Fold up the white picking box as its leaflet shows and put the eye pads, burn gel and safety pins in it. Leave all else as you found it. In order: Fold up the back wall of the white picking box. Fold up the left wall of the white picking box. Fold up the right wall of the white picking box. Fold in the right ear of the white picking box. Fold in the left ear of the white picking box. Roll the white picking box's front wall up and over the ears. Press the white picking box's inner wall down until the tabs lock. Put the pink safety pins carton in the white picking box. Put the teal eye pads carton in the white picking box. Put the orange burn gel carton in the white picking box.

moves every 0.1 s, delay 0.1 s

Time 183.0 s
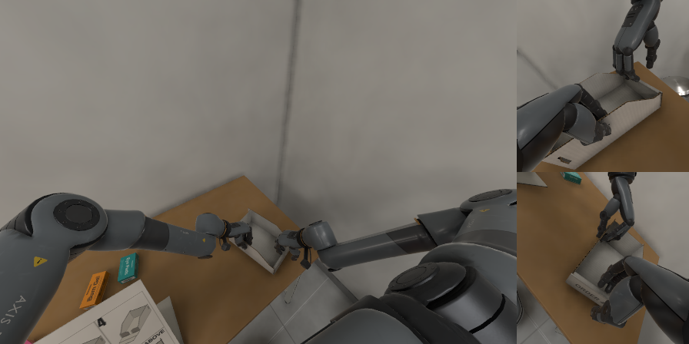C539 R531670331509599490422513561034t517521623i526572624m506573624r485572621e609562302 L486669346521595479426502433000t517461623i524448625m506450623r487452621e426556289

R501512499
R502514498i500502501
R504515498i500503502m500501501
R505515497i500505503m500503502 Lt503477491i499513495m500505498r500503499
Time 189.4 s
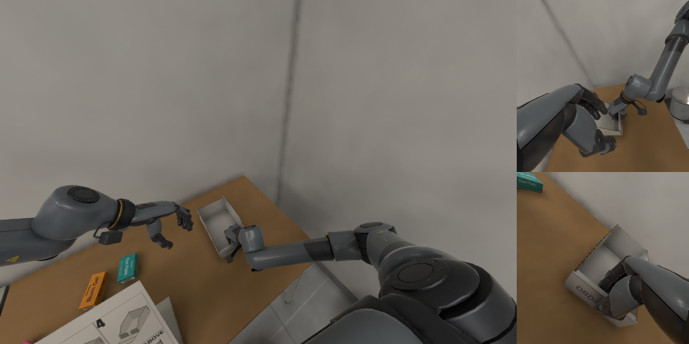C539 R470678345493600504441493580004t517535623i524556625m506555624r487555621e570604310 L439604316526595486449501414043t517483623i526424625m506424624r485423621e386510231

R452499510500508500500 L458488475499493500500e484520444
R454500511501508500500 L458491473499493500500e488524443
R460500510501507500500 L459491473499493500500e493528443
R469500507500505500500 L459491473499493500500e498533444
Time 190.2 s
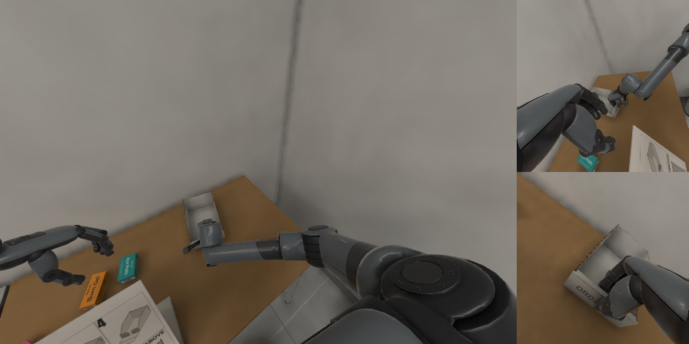C539 R443678351495600505454493589005t517534623i524556625m506555624r487555621e541608311 L402597293529595492470501405043t517483623i526424625m506424624r485423621e385533187

Ri500501500m500501500 L497498499e502496499
Rt500499500i500502500m500502500r500502500 Le500496501
Rt500499500i500502500m500503500r500503500
Rt500498500i500503500m500503500r500503500
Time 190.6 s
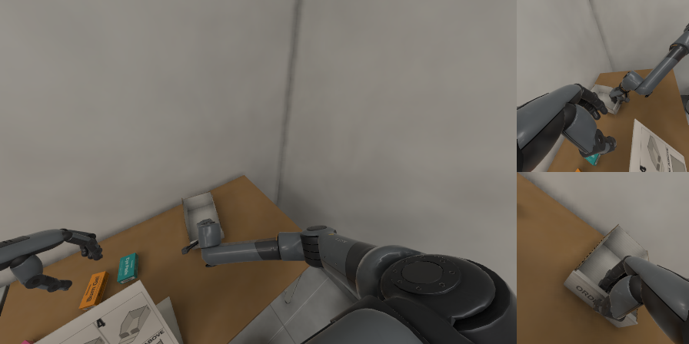C539 R443678351494600505454493589009t517532624i524558625m506557624r487557621e541607310 L402596293528596491469501405043t517483623i526424625m506424624r485423621e385533185

Rt500492500i501509500m500509500r499510500
Rt500488500i501513500m500513500r499513500
Rt500492500
Rr499507500
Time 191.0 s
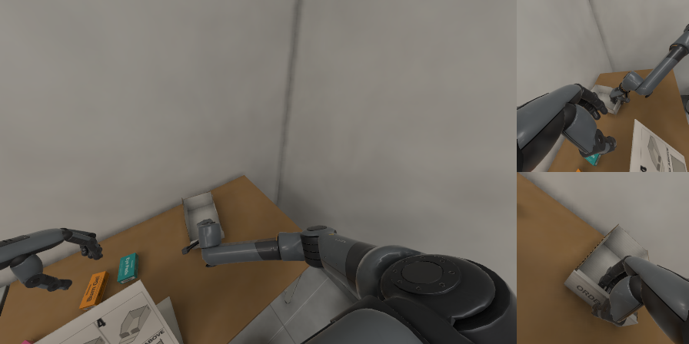C539 R443678351494600505454493589032t517522624i526571625m506570624r485570621e541608310 L402596293528595491469500405043t517483623i526424625m506424624r485423621e385533186

Rr500503500
L500500500
R500499500
hold
hold
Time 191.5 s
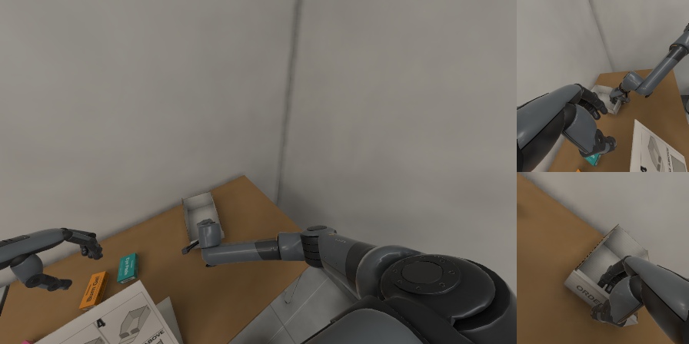C539 R443678351494600505454493589033t517522624i526572625m506571624r485572621e541607310 L402596293528595491469500405043t517483623i526424625m506424624r485423621e385533186

hold
hold
R500478500
R500457500500498500500t500498500i500502500m500502500r500502500
R500456500500490500500m500503500
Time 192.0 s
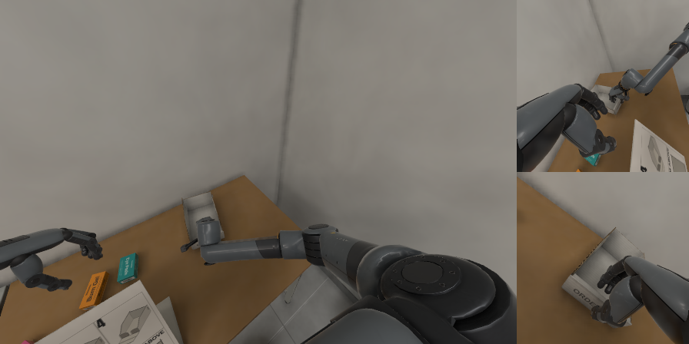C539 R443669351494600505453493588034t517522624i526572625m506572624r485572621e543606312 L402596293529595491469500405043t517483623i526424625m506424624r485423621e385533186

R500465500499482499500m500502500e516481519
R500470501499476499500t500495500i500504500m500505500r500504500e517476522
R500473500499471499500t500498500i500502500m500502500r500502500e517473521
R501476499499469499500t500493500i501506500m500506500r499507500e515471520
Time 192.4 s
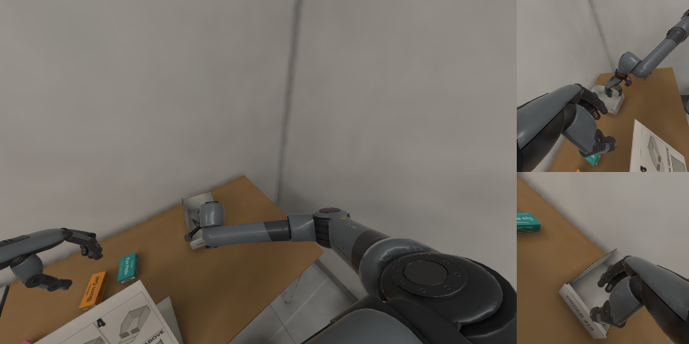C539 R444655351494600502426494567042t517518624i526576625m506576625r485576621e550597321 L402596293528595491469500405043t517483623i526424625m506424624r485423621e385533186

R501476499500470499500t500498500i500501500m500501500r500502500e512468520
R501476499499470500500t500494500i501506500m500506500r499506500
R501476500499469500500t500499500i500501500m500501500r500501500
R501475500499469499500t500494500i501507500m500506500r499506500
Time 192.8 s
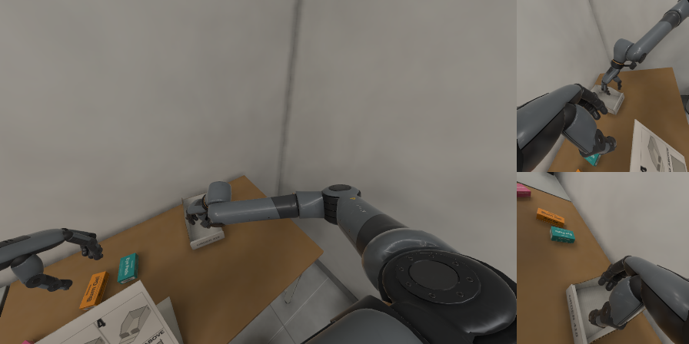C539 R445645352494600500404495526051t517513624i527580625m506581625r484581621e554582329 L402596293528595491469500405043t517483623i526424625m506424624r485423621e385533186

R502475500499470498500t500498500i500502500m500502500r500501500
R502475500499470499500t500493500i501507500m500507500r499506500
R501476498499472500500t500492500i501508500m500508500r499508500
R500484498499482500500
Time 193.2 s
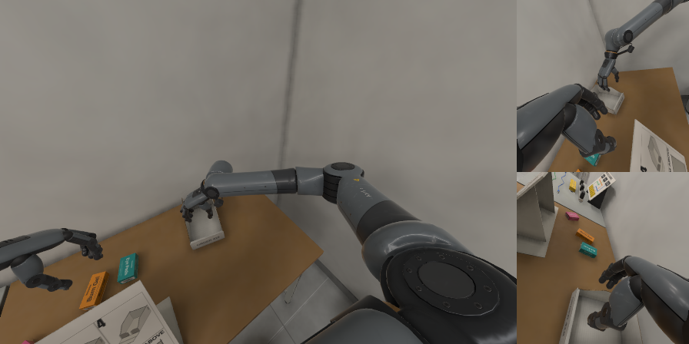C539 R446634353496600497402496479067t517505624i527589625m506589625r484589621e551571334 L402596293528595491469500405043t517483623i526424625m506424624r485423621e385533186

R500494499m500504500
Rt500498500
hold
B500500501
B502500505
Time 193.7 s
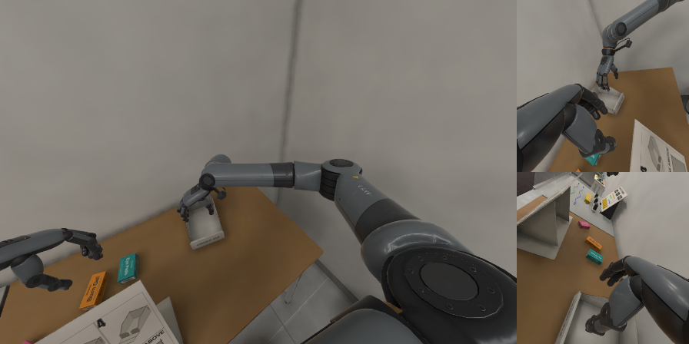C539 R446633353497600497403496477072t516502624i528591625m506591625r483591621e550571334 L402596293528595491469500405043t517483623i526424625m506424624r485423621e385533186

B504500514
B506500525
B509500537
R498500499 L498501499 B512500545
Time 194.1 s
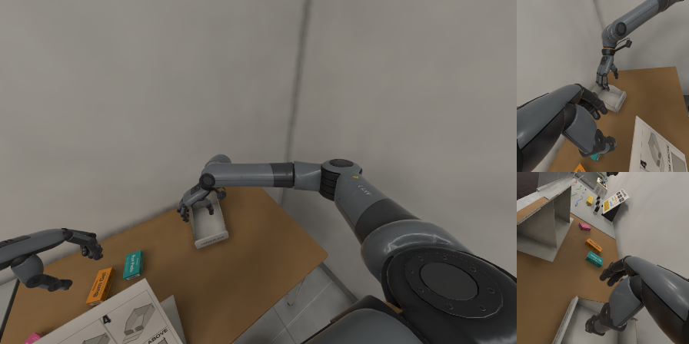C539 R446633353497600497403496477072t516502624i528591625m506591625r483591621e551571333 L402596293528596491469500405043t517483623i526424625m506424624r485423621e384533187

R498500499500499500500 B514501554
L499500499 B516501563
R499500500 B517501570
B519502576
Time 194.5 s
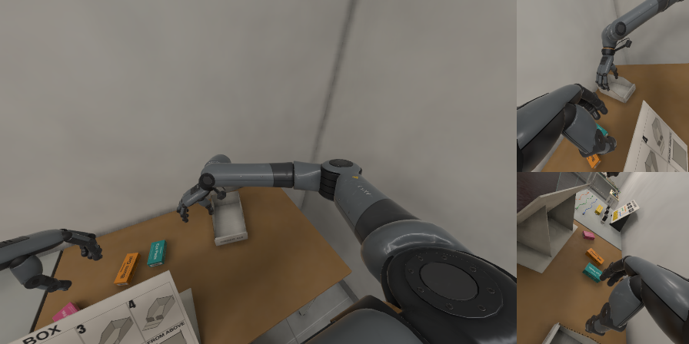C539 R445633352497600496403496476072t516502624i528591625m506591625r483591621e553571332 L402596292528595491469500405043t517483623i526424625m506424624r485423621e384533187

R499500499 L499500499 B521502581
B522502584
L499500500500499500500 B522502586
B523503588
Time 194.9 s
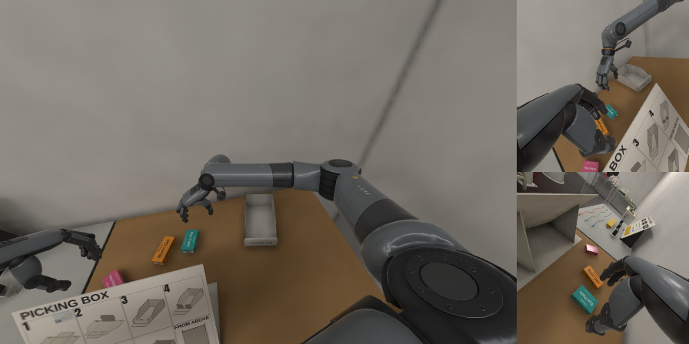C539 R445634352497600496403496476072t516502624i528591625m506591625r483591621e549571334 L402596292528595491470500405043t517483623i526424625m506424624r485423621e385533185

R500499499 B523503588
B522503585
B521503580
B520503575
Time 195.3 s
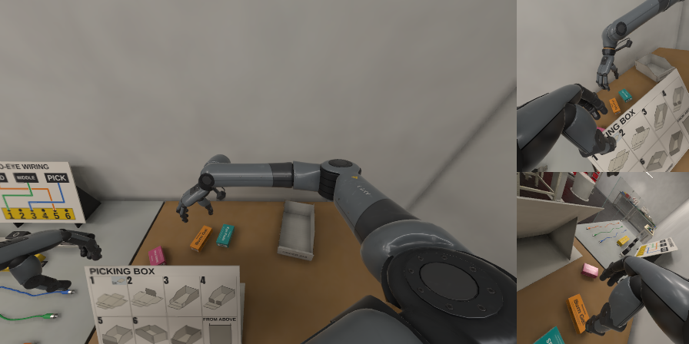C539 R445633352497600496403496476072t516502624i528591625m506591625r483591621e550571334 L402596292528595491470500405043t517483623i526424625m506424624r485423621e385533185

B519502569
L501500500 B518502562
B516502555
R501500500 B513502547
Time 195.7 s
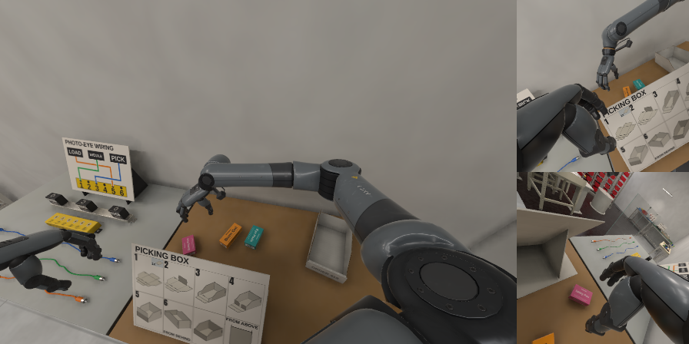C539 R445633352497600496403496476072t516502624i528591625m506591625r483591621e552571332 L402596293528595491470500405043t517483623i526424625m506424624r485423621e385533187

B510502538
R502499500 B508502528
L502499499 B506501519
L502499501500501500500 B503501509
